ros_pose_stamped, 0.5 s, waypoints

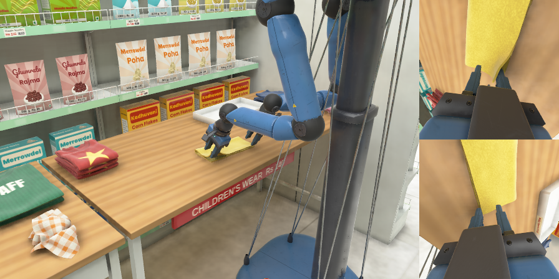R 309 -13 841, 49 -8 -87, 86 -14 49, 32. L 362 194 840, 49 -8 -87, -86 14 -50, 36. Base. Camera -518 1152 1454, 62 -67 -40, -74 -68 -1
right_pose: {position: {x: 0.3087, y: -0.0134, z: 0.8407}, orientation: {x: 0.737, y: 0.626, z: 0.164, w: 0.196}}
right_gripper: {position: 0.0316}
left_pose: {position: {x: 0.3624, y: 0.1943, z: 0.8404}, orientation: {x: -0.624, y: 0.738, z: -0.196, w: 0.167}}
left_gripper: {position: 0.0362}
base: {forward: 0.0000, left: 0.0000, turn_left: 0.000}

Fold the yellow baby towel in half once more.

right_pose: {position: {x: 0.3135, y: -0.0141, z: 0.8938}, orientation: {x: 0.746, y: 0.634, z: 0.132, w: 0.156}}
right_gripper: {position: 0.0349}
left_pose: {position: {x: 0.3613, y: 0.1941, z: 0.8917}, orientation: {x: -0.633, y: 0.747, z: -0.154, w: 0.133}}
left_gripper: {position: 0.0384}
base: {forward: 0.0000, left: -0.0001, turn_left: 0.000}
